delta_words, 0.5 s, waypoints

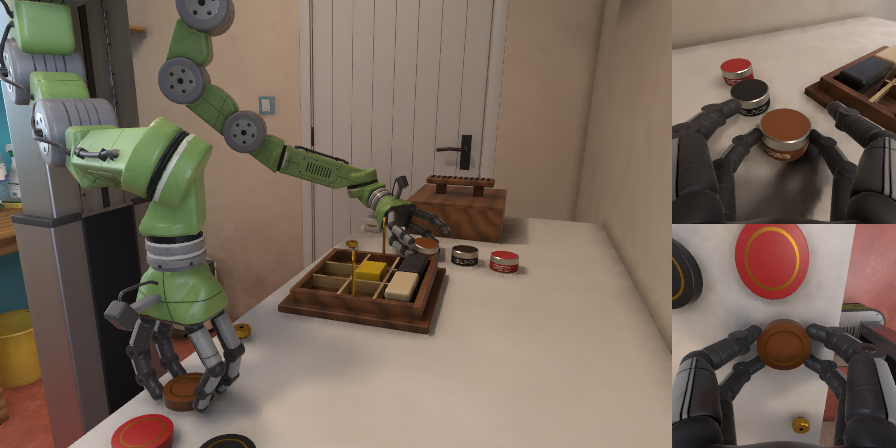R -167 318 470, 0 100 0, -92 0 38, 43, tips 19 -29 146, 18 30 146, -18 29 147, -18 -28 147. L 192 299 956, 50 37 -78, -84 0 -54, 86, tips 18 51 147, 18 -51 147, -18 -31 150, -18 33 151. Base. Camera 333, 0 26 97, 100 0 0

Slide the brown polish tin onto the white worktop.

R right 0 close 15t499510498i501485497m501486496r501514497 L left 1 down 8 near 1 close 1t500500500i500500500m500519496r500479496 B500500500
